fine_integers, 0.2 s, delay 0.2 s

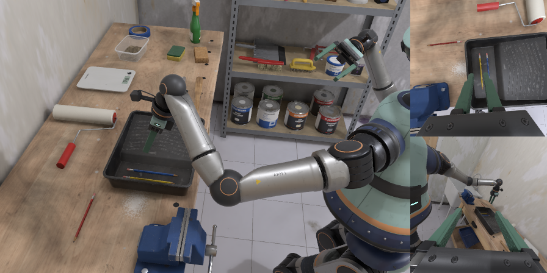R 351 -71 307, -6 99 -12, 90 11 42, 80. L 505 518 176, 26 23 -94, 69 -72 1, 22. Camera -200 897 925, 57 -48 -67, -62 -78 4
35119,-7133,30746,-9767,-16515,-14053,8000,50486,51824,17633,-27607,-11124,-5018,2240

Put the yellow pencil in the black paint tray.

35121,-7125,30753,-9772,-16517,-14056,8000,49283,51056,18981,-27631,-11133,-4921,2240
